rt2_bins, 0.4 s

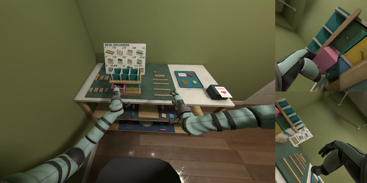R 489 -203 961, 75 0 -67, 66 17 74, 40, tips 13 13 105, 18 66 105, 3 66 105. L 600 172 900, 73 14 -67, -64 -21 -74, 18, tips 13 -23 104, 18 -53 105, 4 -54 103. Base. Camera 118 2 1414, 68 3 -73, 4 -100 0

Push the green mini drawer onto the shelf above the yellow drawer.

0 128 128 128 128 128 128 127 128 128 128 128 128 128 128 128 128 125 127 130 128 128 128 120 128 139 128 128 116 128 128 116 129 128 128 128
